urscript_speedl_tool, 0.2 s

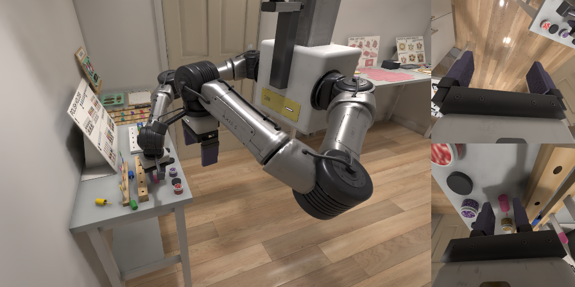R -223 553 660, -9 99 12, -83 0 -56, 34. L -39 316 474, 0 100 0, -47 0 88, 94. Base. Camera 601, 0 53 85, 100 0 0

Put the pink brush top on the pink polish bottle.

speedl(in_tool([0.013, 0.005, 0.068, 0.00, 0.00, 0.04]), a=5) # right
rq_move(162) # right
speedl(in_tool([0.000, 0.000, 0.000, 0.00, 0.00, 0.00]), a=5) # left
rq_move(0) # left
set_base([0.000, 0.000, 0.00])
